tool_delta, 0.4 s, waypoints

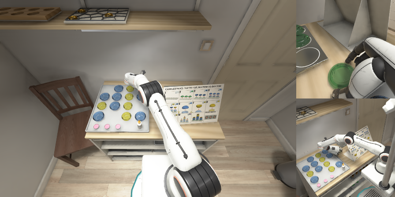R 71 807 687, 42 84 35, 64 0 -77, 59, tips 22 12 177, 22 122 178, 9 62 95, -14 59 85, -30 57 76. Base. Head 0 50. Camera 828, 0 77 64, 100 0 0

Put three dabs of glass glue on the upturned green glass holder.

R509500487500497499511t500492500i500508500m500500510r500499506l500499504 B500500500 E499500
